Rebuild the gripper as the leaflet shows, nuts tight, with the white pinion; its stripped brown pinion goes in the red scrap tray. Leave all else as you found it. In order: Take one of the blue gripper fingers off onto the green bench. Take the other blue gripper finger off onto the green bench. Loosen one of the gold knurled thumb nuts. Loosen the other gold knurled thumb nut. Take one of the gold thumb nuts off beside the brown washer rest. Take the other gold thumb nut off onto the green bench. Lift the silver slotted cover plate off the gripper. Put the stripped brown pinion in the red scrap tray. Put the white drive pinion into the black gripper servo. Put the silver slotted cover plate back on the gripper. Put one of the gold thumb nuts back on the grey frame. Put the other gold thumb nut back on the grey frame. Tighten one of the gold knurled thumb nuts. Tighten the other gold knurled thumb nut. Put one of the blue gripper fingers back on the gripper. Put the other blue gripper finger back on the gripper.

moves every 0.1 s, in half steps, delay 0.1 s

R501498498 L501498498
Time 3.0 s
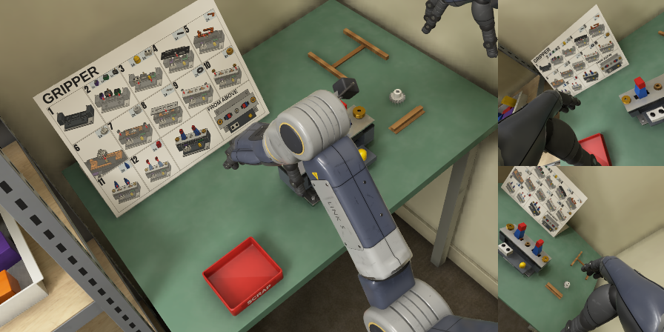C552 R559661427500600500427500569096t515488623i521606624m504606625r487607622l472604602e617676405 L477675377500600500573500431096t515512623i521394624m504394625r487393622l472396602e520681314

hold
Li501500500r500511501l500502501
Li502500500m501500500r500542494l502524507
Lm502500500r502564467l506554496
Li502500500r503552448l507562468
Lr502525456l504538454
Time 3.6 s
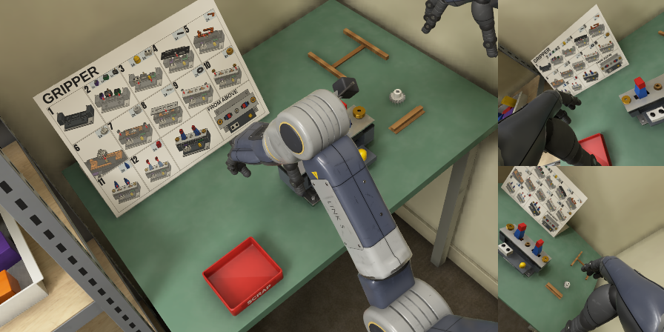C552 R559661427500600500427500569096t515488623i521606624m504606625r487607622l472604602e617676405 L477675377500600500573500431096t515512623i523395624m505394625r488436614l474422609e520681314

Ll502512462
Lr500500495l500500484
Lr500499495l501500495
hold
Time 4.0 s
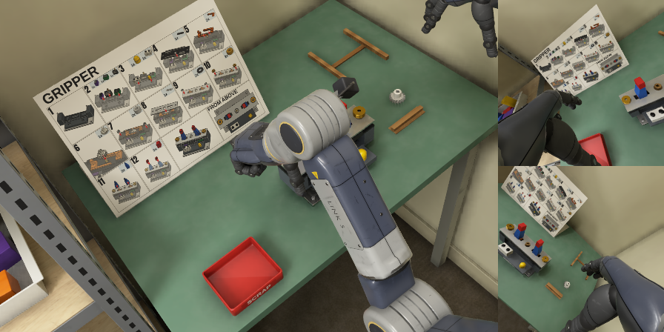C552 R559661427500600500427500569096t515488623i521606624m504606625r487607622l472604602e617676405 L477675377500600500573500431096t515512623i524395624m506394625r490461570l479461562e520681314

Ri501500500r500489501l500498501 L501500496
Ri502500500m501500500r500458494l502476507 Ll500500499
Rm502500500r502436467l506446496
Rr503448447l507438468
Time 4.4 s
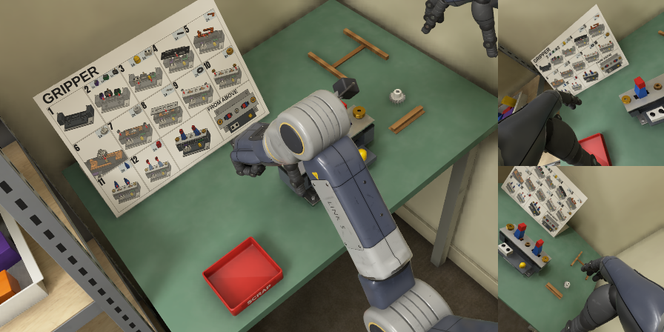C552 R559661427500600500427500569096t515488623i522605624m504606625r487591622l472598605e617676405 L477675377500600500573500431096t515512623i524395624m506394625r490460567l479461560e521681313

Ri501500500r502476456l504462454
Rl502488462
Rl500500484
Rt500501500i500499500m500499500r500501495l501500494 Lt500499500i500501500m500501500
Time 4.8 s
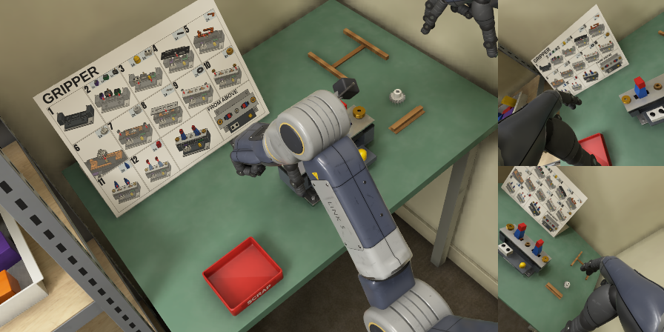C552 R559661427500600500427500569096t515488623i524605624m506606625r490540571l478539565e617676405 L477675377500600500573500431096t515512623i524395624m506394625r490460566l479461560e521681313

R489508488496500505500t500505501i500495501m500495500e505506497 L516500501506500495500t500495501i500505501m500505500
R469524473490500512500i500495501m500494500e509514490 L540506506511500491500i500505501m500506500
R452538460483500515500t500508501i500493501m500488500e500530475 L563512512517500485500t500492501i500507501m500512500
R440546452477500520500t500508500i500493500m500489500 L579514516522500478500t500493500i500507500m500511500
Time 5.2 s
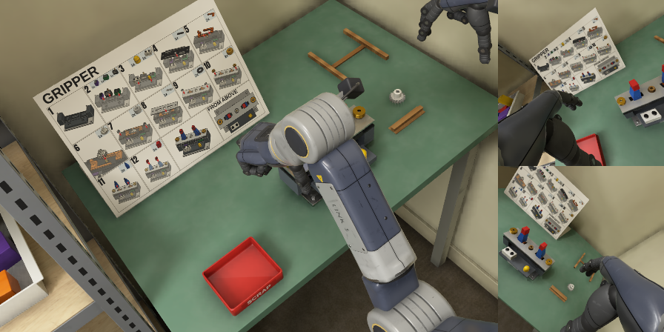C552 R555664425496600496427500569095t515492624i524601625m506602625r490540566l479539559e618677404 L481675378504600504573500431095t515508624i524399625m506398625r490460566l479461560e523683313

R431552447476500524500t500513500i500488500m500488500 L586516519524500476500t500487500i500512500m500512500
R429556446476500524500t500512500i500489500m501488500 L589518518526500477500t500488500i500511500m500512500
R436550450479500521500t500513500i500488500m501488500 L581516515524500478500t500487500i500512500m500512500
R448542458482502517500t500512500i500488500m500490500 L568512511518500483500t500488500i500512500m500510500
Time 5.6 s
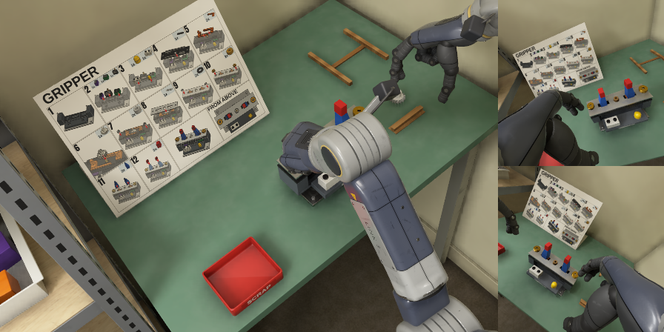C552 R539675413480595478427500569068t515505624i524589625m506588625r490540566l479539559e615687394 L500679383520595522573500431068t515496624i524411625m506412625r490460566l479461560e533690310

R467526473488502513500t500508500i500497500m500498500r500500499 L544508508512502489500t500492500i500503500m500502500r500500499
R487510488t501523497i499490499m499490498r500500497l500501498 Lt501477497i499510499m500510498r500500497l500499498
Rt500501500i500498500m500498500r500499500l500500501 L503500499501500498500t500501500i500501500m500501500r500499500l500499500
Rt501516497i499488499m500489498r500500499l500500499 Lt501485497i499511498m500510498r500499499l500500499
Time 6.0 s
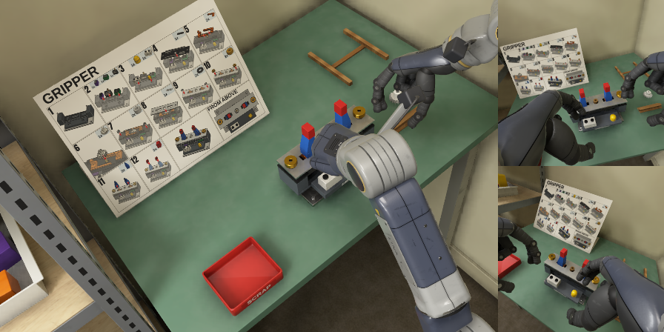C552 R531681407471591469428500569045t515519624i523579625m506578625r490540565l479539559e615692387 L510681385529591531572500431045t515481624i524421625m506422625r490460565l478461559e538694306

Rt499490501i501502500m500503501r500500501l500500501 Lt500509501i500498500m500497501r500500502l501500501
Rt500493501 Lt500506501r500500501
Rm500506501r500500501 L501498496i501495501
R503498497 L502498494
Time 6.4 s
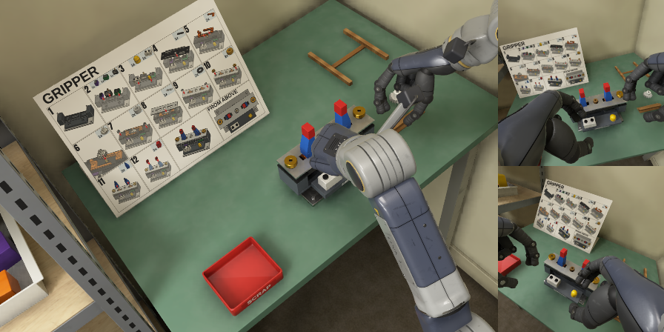C552 R531681407471591469428500569039t515521624i524575625m506575625r490540565l478539559e615693387 L510681385529591530572500431040t515480624i523424625m506424625r490460566l479461559e538694306

hold
R501498496t500499500
L501498498
hold
B501501499
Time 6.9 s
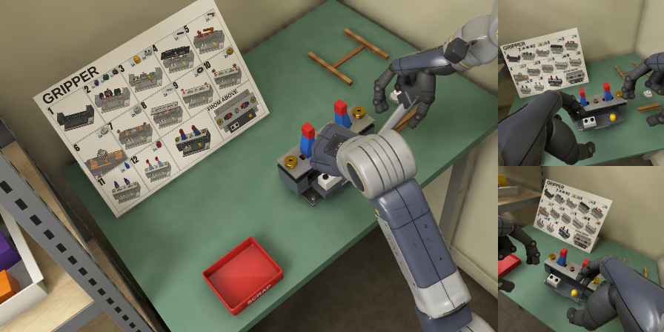C552 R531681407471591469428500569046t515517624i524577625m506577625r490540566l478539559e615693386 L510681385529591530572500431046t515484625i524423625m506423625r490460566l479461559e538694306

B507507492
B518517482
R494500498 B529527472
B536533465
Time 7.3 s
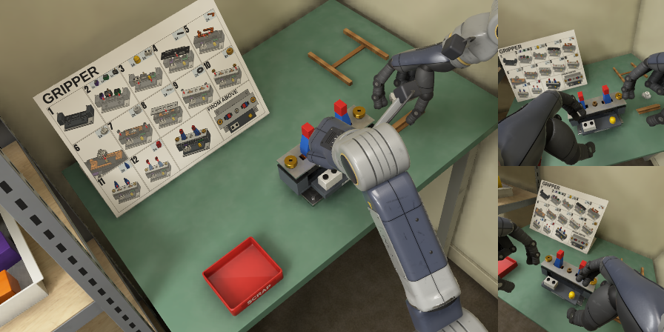C552 R530681409469590471431500572046t515516624i524577625m506577625r490540566l478539559e613693386 L508680388530591529570501428046t515484625i524423625m506423625r490460566l479461559e533694308

B538534463
B534531466
B526524474
B515514485
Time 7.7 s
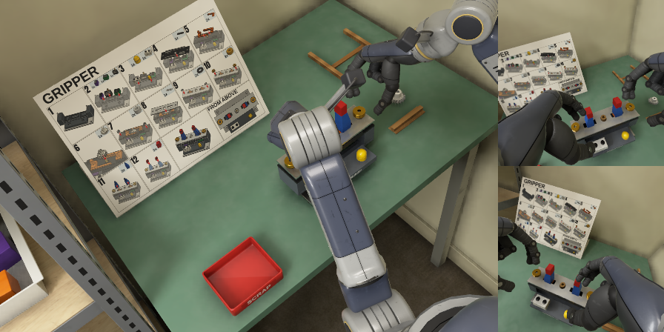C552 R519682418467591474439501579046t515516624i524577625m506577625r490540566l478539559e601692386 L494681400534591526562500421046t515484625i524423625m506423625r490460566l479461559e514694317

hold
hold
hold
hold
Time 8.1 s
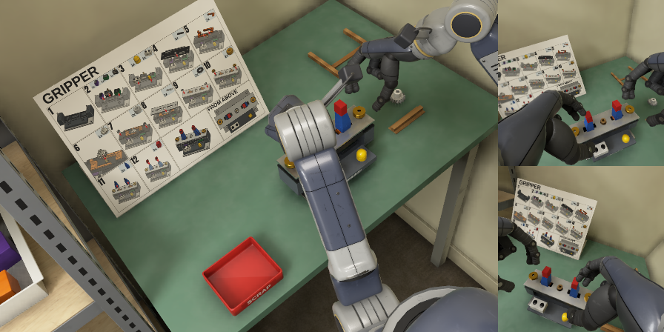C552 R520681419466591475440500580046t515516624i524577625m506577625r490540566l478539559e598693386 L495680401533591525560500420046t515484625i524423625m506423625r490460566l479461559e509694319

hold
hold
hold
hold
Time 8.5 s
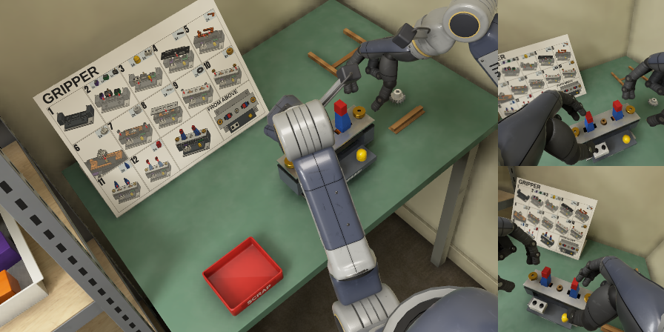C552 R519681419467591474440500580046t515516624i524577625m506577625r490540566l478539559e598693386 L494681401534591525560500420046t515484625i524423625m506423625r490460566l479461559e509694319

hold
hold
R484506518 L488506519
R468514534 L475514540
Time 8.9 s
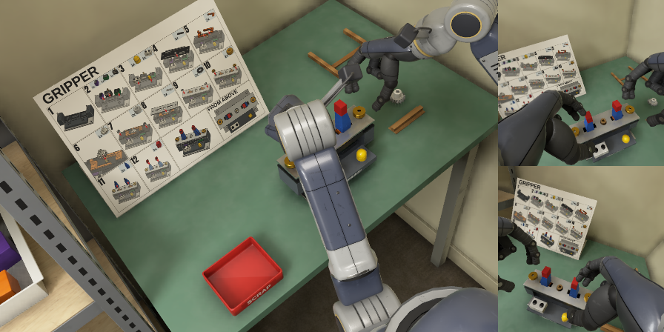C552 R519681420466591475440500580046t515516624i524577625m506577625r490540566l478539559e598693386 L494681402534591525560500420046t515484625i524423625m506423625r490460566l479461559e509694319

R464532535 L475532547
R466550527 L483550541
R478556510 L495556523
R489548496 L503550509
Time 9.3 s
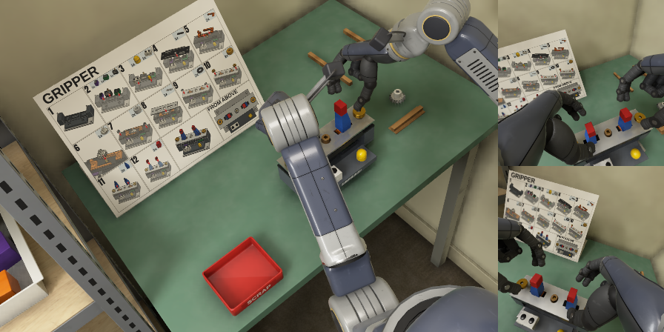C552 R511690427467591474440501580046t515516624i524577625m506577625r490540566l478539559e596692387 L490690412534591525560499420046t515484625i524423625m506423625r490460566l479461559e508693321

R495528494 L506530502
R499508496
hold
hold
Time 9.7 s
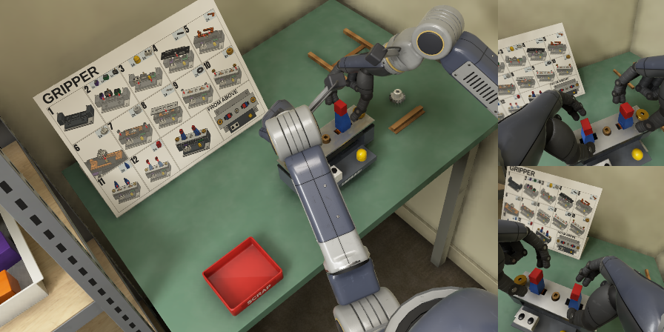C552 R510696427467591474440500580046t515516624i524577625m506577625r490540566l478539559e597694383 L490695412534591525560500420046t515484625i524423625m506423625r490460566l479461559e509695318

R500516500t500505500i500496500m500496500 L501516498t500495500i500504500m500504500
R500532500m500495500 L501534498i500505500m500505500
R501536498i500496500m500495500 L501538498t500498500i500502500m500502500
R501532498t500504499m500498500 L500532500t500492498i499503499m500503499r500500499
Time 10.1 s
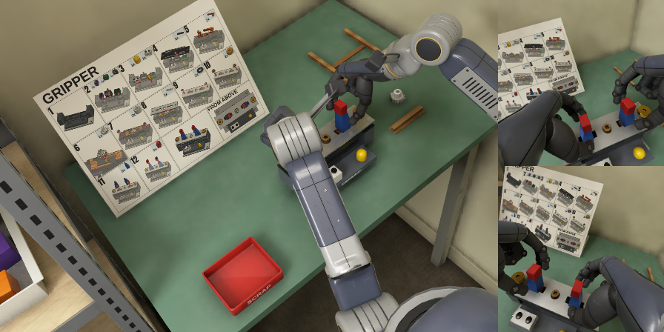C552 R510700427466591474440500580038t515520625i524574625m506574625r490540566l478539559e597695382 L490700413534591525560500420038t515480625i524427625m506426625r490460566l479461559e510696316

R501524498t501513497i499494499m500495498r500500498l501500499 L501526498t500499500i500501500m501500500r500501500
R501518498t500502500i500499500m500499500r500501500l501500500 L501518498t500492499i500504500m500504499r500500499l500500499
R501510498t500509499i499496500m500495499r500500498l500500499 L501510498t500500501i500501501m500502501r500500501l500500501
R501504498t499499501i500498501m500497501r500500501l500500501 L501504498t500497500i500504500m500504500
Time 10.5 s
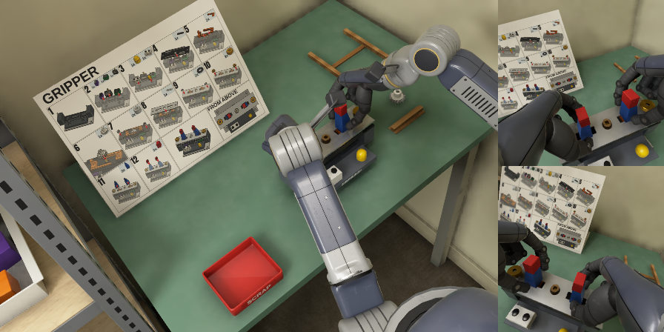C552 R510706427466591474440500580028t516527623i523570625m506570624r490540565l479539559e598697379 L490705413534591525560500420031t515475624i524429625m506429625r490460566l479461559e511697313

Rt499501501i500497501 Lt500498500i500505500m500504500l500500501
Rt500501501i501496500m500497501 Lt500496500i500506500m500505500
Ri500494500m500496501 Li500505500m500505500r500500499
Rt500504500i500494500m500495500 Lt500497500i500505500m500504500
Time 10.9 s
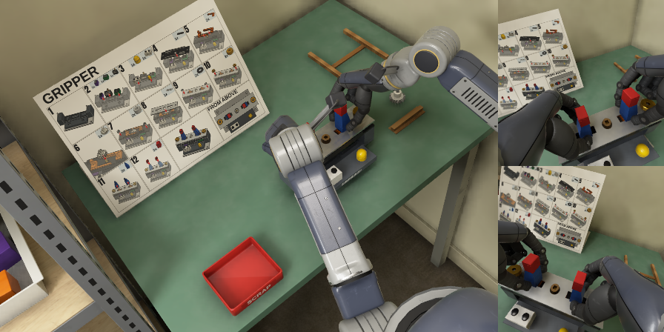C552 R510706427466591474440500580022t515529624i524566626m506566625r490540566l479539559e598697378 L490706413534591525560500420023t515472624i524434626m506434625r490460567l479461560e511697313

Rt500502500i500495500m500494500 Lt500496500i500505500m500505500
Rt501509498i500497499m500496498r500500499 Lt500501500i500501500m500505500
Rt502520493i499492497m500492496r500500497l500500497 Lt500497499i500503499m500501499
Rt503529488i498488495m499488494l501500497 Lt501486496i499507498m500505498r500500498l500500498
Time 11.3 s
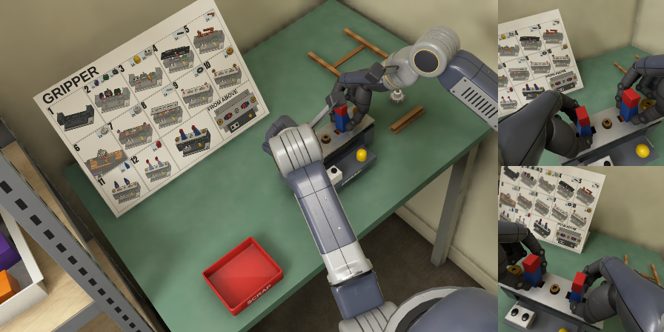C552 R510706427466591475440500580018t515530625i524563626m506563626r490540566l479539559e598697378 L490706413534591525560500420020t515472625i524437626m506438626r490460566l479461560e511697313

Ri498487495m499488494r500500497 Lt502475491i498512496m500509495r500500497
Rt503527489i497485495m499486494r500500497l501501498 Lt503471489i498514495m499512494r500500497l501500497
R501494498l501500498 L501494498t503473490r500500497
R501488498r500500497l500500498 L499490497i497515495m499513495r500500497l501499497
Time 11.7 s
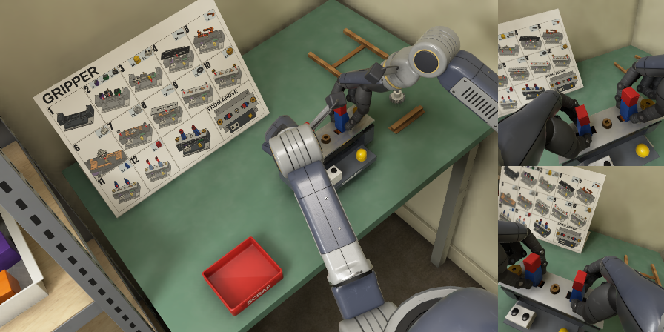C552 R510706427466591474440500580016t515532624i523563625m506563625r490540562l479540556e598697378 L490706413534591525560500420016t515469624i524438625m506438625r490460563l479461557e511697313

R501484498r500500497l500500498 L499484497r500500497
R501478498501500503500 L501478496m500512495r500500497l500500498
R501472496t503527489r500501497l500501498 L501468496t503473489r500499497l500500498
R501472498 L501472496
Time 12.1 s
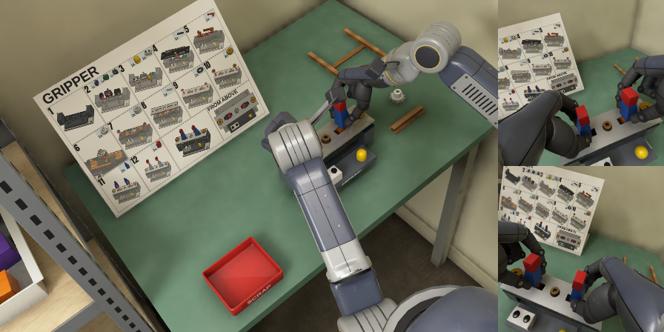C552 R510703427466590475440500580016t515532624i523563625m506563625r490540559l479540553e598697379 L490702413534591526560500420016t515470624i523438626m506438625r490460560l479460554e510697314

R500482500 L500482500r500499498l500499498
R500494500r500501499l500501499
hold
L501498496r500499499l500499498
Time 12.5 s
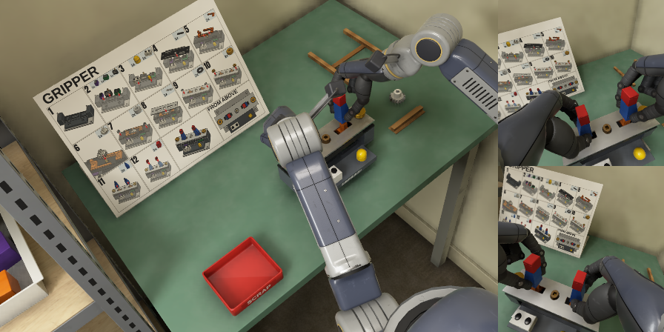C552 R510699427466590475440500580016t515532624i523563625m506563625r490541557l478541552e597695381 L490700413534591525560500420016t515469624i523438626m507438625r490459557l478459552e510696316

R506498495r499501499l500501499 L501498492
R528498492 L497498470
R554498490 L493498443r499499499
R578498485 L492498420
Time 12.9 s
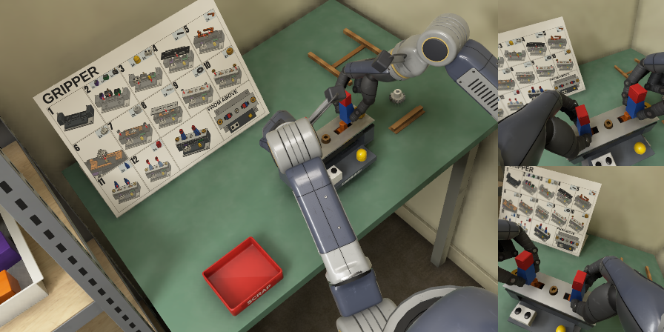C552 R514699427466591475440499580016t515532624i523563625m506563625r490542556l478542551e598696380 L490699409533591525560500420016t515469624i523438626m507438625r490458557l478458551e510697314

R594502481 L492500407
R598510481 L489510402
R591522485 L489526408
R566550489 L492554432501500498500
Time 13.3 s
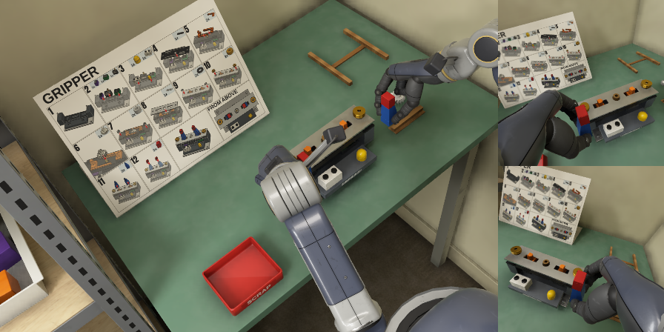C552 R534701423465590475440499580016t515532624i523563625m506563625r490542556l478542551e605702368 L487701388533591526561501420016t515469624i523438626m507438625r490457556l478458551e513702301

R540578494 L495580456
R518590495 L498592479
R507588498500500500500 L500588494502500501500
R503568499 L501566498
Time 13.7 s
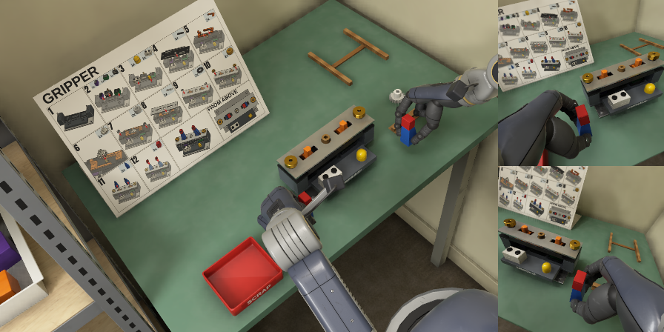C552 R542718422466590474440499580016t515532624i523563625m506563625r490542556l478542551e607705353 L486719381534590526560500420016t515469624i523438626m507438625r490457556l478458551e519705285

R501546496 L501544498
R501530496t502527489i499486495r500501500 L501530498
R501520498t501521493i499489497m500490496 L501520498t502480493i499511496m499510495
R499510497t500507498i500496499m500496499r500501500 L503512499t501493498i500504499m500503499
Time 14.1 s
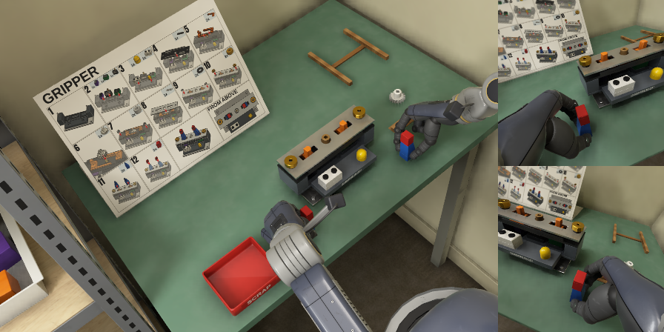C552 R542728422465590475440499580016t515532624i523563625m506563625r490543556l478542551e606705347 L486728381534590527561501420016t515469624i523438626m507438625r490457556l478458551e521705281

R499504497t500499500i499501500m500501500r500499500 Lt500501500i500499500m500499500
Rt500498500i499502500m500502500r500499500 Lt500502500i499498500m500498500
Rt501497500i499504500m500503500 Lt500503500i499496500m500497500
Rt500497500i500504500m500504500 Lt500504500i500496500m500496500
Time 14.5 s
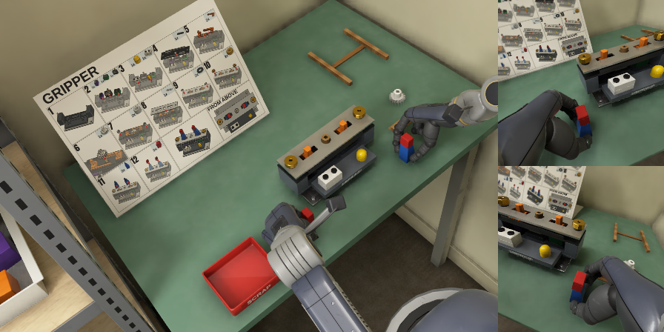C552 R542729422465590475440499580021t515529624i523565626m506565626r490542556l478542551e606705347 L486729381534590527561501420020t515472624i523436626m506436625r490457556l478458551e521705280

Rt500488500i500511500m500511500r500499504l500498503 Lt500511500i500488500m500488500r500500503l500502504
Ri501509500r500499503l501497505 Li501489500r500501504l500501503
Rt500492500i501507500r500499507l500499503 Lr500502507l501502506
Rl501499505 Lr500501504l501501503
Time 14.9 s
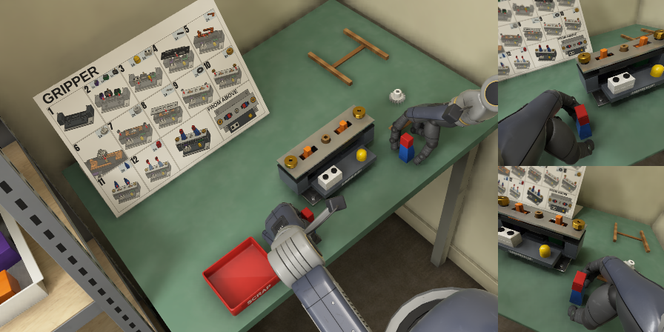C552 R542729422465590475440499580041t515519624i523575626m506575626r490541559l478540554e606705347 L486729381534590527561501420041t515481624i523425626m506425625r490458559l478460554e521705280

Lr500499504l500500502
R501488498r500500502l501499504 L501482498r500500502l500500502
R501466498r500500502 L501454498r500500502
R503440499r500500502 L501424498
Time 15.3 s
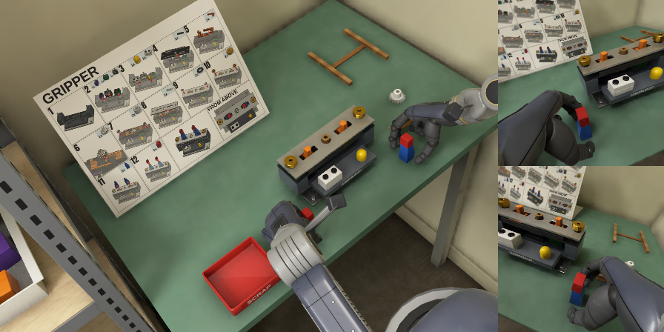C552 R542727422465590475440499580044t515517624i524576626m506576626r490541564l479539559e606705347 L486727381534590527561501420044t515483624i524423626m506424625r490459564l478460557e521705280

R503422499 L501404498r500500501l501500502
R497414501e508494553 L499406502500504500500r500501501
R490412505501500498500e510490568 L499426510501510503500
R472430514507508485500 L496452518502528507500r500501501
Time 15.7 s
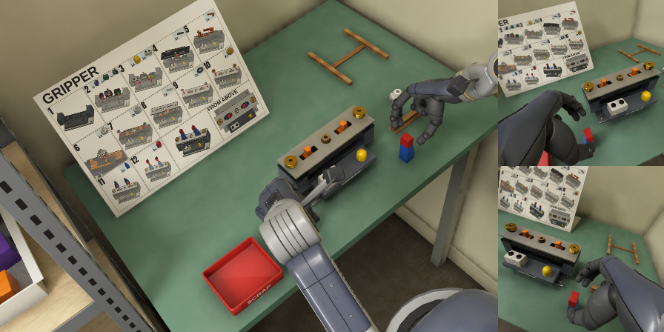C552 R541710422466591475440499580044t515517624i524576626m506576626r490541566l479539559e607705355 L486707381534590527559502419045t515483624i524423626m506424625r490459565l479461559e518705288

R443456526517518467500 L497474524503556516500
R429476532523524459500 L493486529506574521500
R429486532525524462500 L493492536506578521500
R444492524518530470500 L494494538507578519500
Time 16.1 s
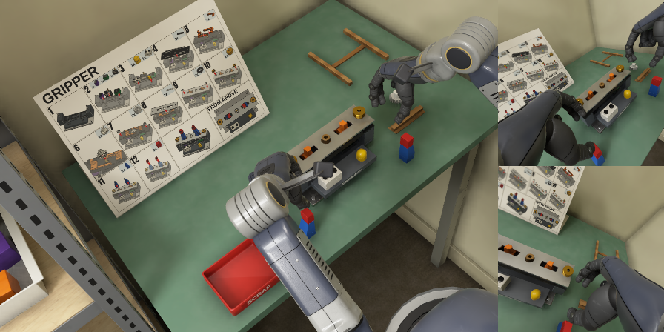C552 R530702429487599491452502588044t515517624i524576626m506576626r490541566l479539559e603699375 L485702387532594515518509402045t515483624i524423626m506424625r490460566l479461560e510702301

R465494512511540478500 L495496536508578521500
R478496504508552488500 L497496535508578521500
R482498503504562495500 L497496535506578521500
R483500501500566500500 L495496536506578521500
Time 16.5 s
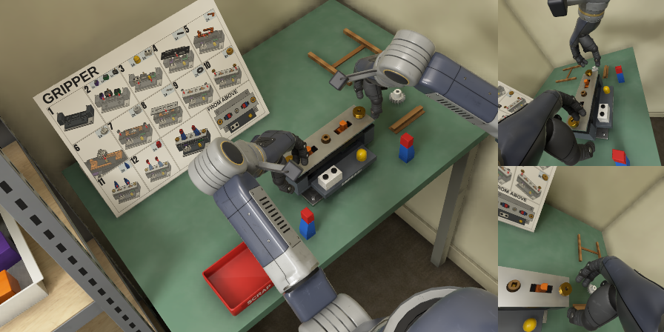C552 R522701433500600500485500599044t515517624i524576626m506576626r490541566l479539559e591692385 L484702395522598503457512411045t515483624i524423626m506424625r490460566l479461560e497693315

R485502500500566500500 L495498536508578521500
R488502498500566500500e442468511 L497498535508578521500
R488500498502568501500e437466505 L497498535508578521500
R492500499502552501500e446478491 L498498525505560516500
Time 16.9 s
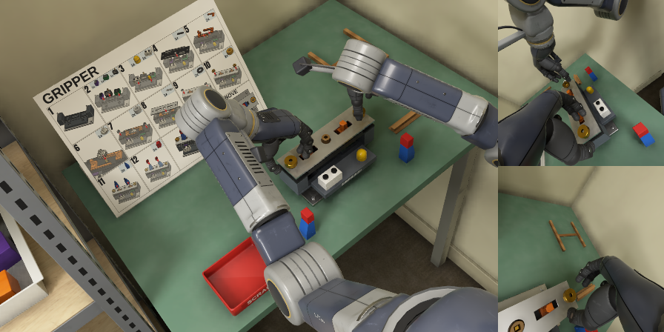C552 R519701433500600500536500593044t515517624i524576626m506576626r490541566l479539559e578686388 L482701404506600499412505452045t515483624i524423626m506424625r490460566l479461560e487678329

R497500497500524500500e471492491 L501498509504528508500
L503498499501506503500
hold
hold
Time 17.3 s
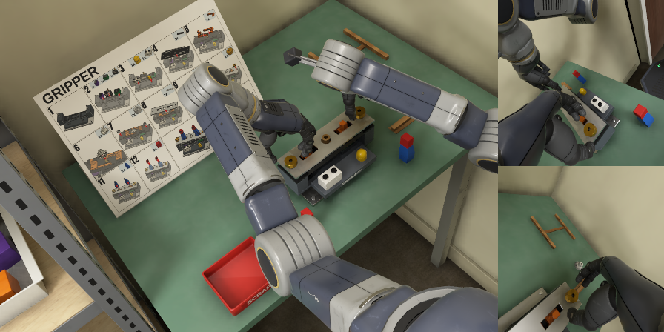C552 R518702433500600500552500586044t515517624i524576626m506576626r490541566l479539559e571684386 L482701406500600500404500471045t515483624i524423626m506424625r490460566l479461560e485668335

hold
hold
R502500501 L503500499
L503500499
R501500498
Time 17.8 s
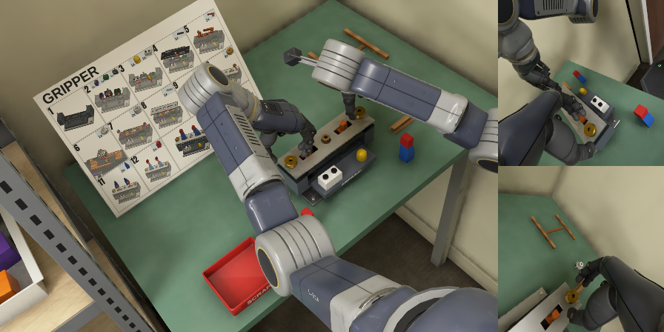C552 R518702433500600500551500586044t515517624i524576626m506576626r490541566l479539559e571683386 L482701406500600500404500471045t515483624i524423626m506424625r490460566l479461560e485668335

hold
hold
R503502499t500504500i500495500m500495500 L503502499t500496500i500505499m500504500
R503506499t500505500 L503508497t500495500i500506499m500505500
R501506498t500502500i500498500m500498500 L503510497i500505500
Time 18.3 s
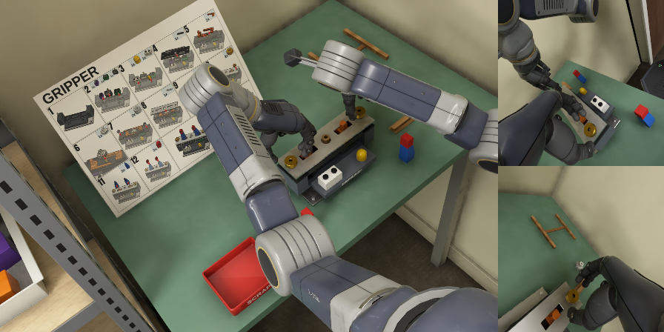C552 R518702433500600500551500586040t515519624i524574626m506574626r490541566l479539559e571684386 L482702407500600500404500471041t515482624i524426625m506426625r490460566l479461560e485668335

R501506498t501507499i500496499m500497499 L501508496t500501500i500499500m499500500
R501508498t500502500i500499500m500499500 L503508497t500495500i500502500m500503500r500500499l500500499
R501508498t500505499i500496499m500496499 L503508499t500498500i500501500m500501500r500499500l500501500
R501506498t500499500i500501500m501500500 L503506499t500494499i500504499m500503499r500500499l500500499
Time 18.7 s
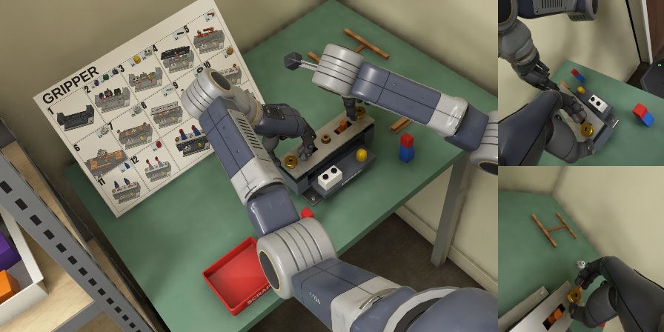C552 R518704433500600500551500586031t515524624i524570625m506571625r490541566l479539559e572684386 L482704406500600500404500471034t515478624i524428625m506429625r490460566l479461559e485670334

R503506499 L501506496t500501500i500499500m501500500r500500501l500500501
R503506499m500501500 L501506496t500501500i500499500m500499500
R500506500t500502500i500497500m500496500 L503504499t500499501i500502501m500503501
Rt500503500i500496500 L503504497t500497500m500504500
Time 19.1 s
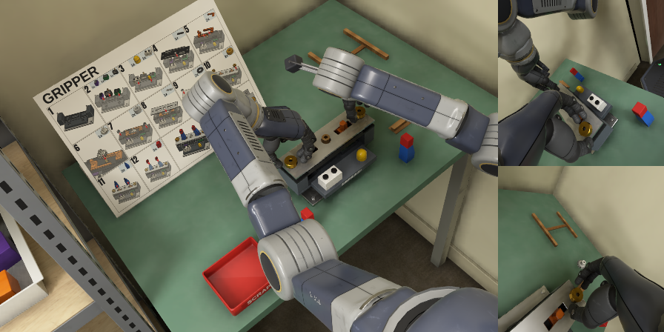C552 R518706433500600500551500586032t515523624i524571625m507570625r490541566l479539559e572685385 L482706406500600500404500471032t515477624i524429625m507430625r490460566l478461560e486670334

R501502498t500504500i500496500m500495500 Lt500496500i500504500m500505500
Ri500496500m500495500 Lt500496500i500506500m500505500
Rt500503500i500496500m500495500 Lt500496500i500506500m500505500
Ri500496500m499500500 Li500505500m500505500
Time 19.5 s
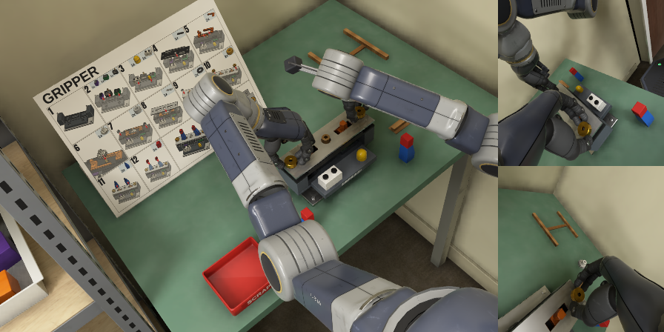C552 R518707433500600500551500586023t515527624i524566625m507565625r490541566l479539559e572685385 L482707406500600500404500471022t515473624i524435626m506435625r490460566l478461560e486670334

Rt500503500i500496500 Lt500501500i500504500m500500499
Rt500498500i500495500 Lt500492498i499504498m500504498r500500499l501500499
Rt500506499i499497499m500495499 L501500498t501483495i499508497m499507497r500500497l501500497
Rt501513496i499494497m500491497r500500497l500500497 Lt502479494i499509497m499509497
R501498496t500510498i499496498m500494498l501500497 Lt502484496i499507498m499507498r500500497l501500497
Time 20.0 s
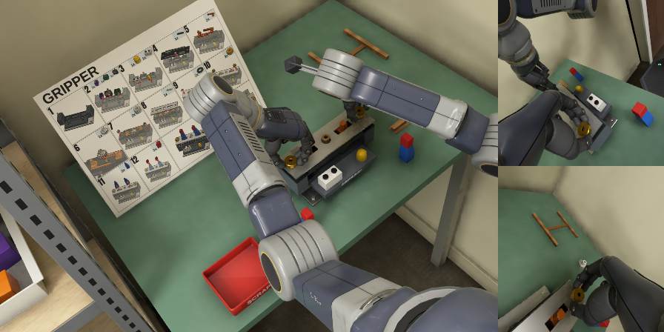C552 R518707433500600500551500586021t515528624i524563626m506565625r490541566l479539559e572685385 L482707406500600500404500471019t515472624i524438625m506437625r490460565l479461559e486670334

Rt501510497i499495498m500494498r500500497 Li498507498r500500497l501500497
Rt501512497i499493498m500493497r500500497l501501497 Lt502484495i498508497m500508497r500500497
Rt501514496i498492498m500491497 Lr500500497l500500498
Rt501515495m500491496r500500497 Lt502481494i499509497m500509496r500500497l500500498
